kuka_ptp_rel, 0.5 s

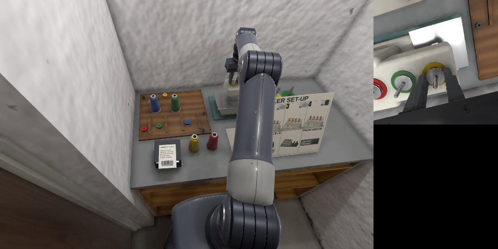R joints 16 69 30 0 80 -17, 694 -182 204, 1 -1 -100, -2 100 -1, 28. Torso joints 591. Base. Head -7 54. Camera 15 143 818, 58 -7 -81, -13 -99 0

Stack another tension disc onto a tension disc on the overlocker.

PTP_REL {A1 0.03, A2 0.25, A3 -0.59, A4 -0.22, A5 0.17, A6 0.01}
GRIP(42.4)
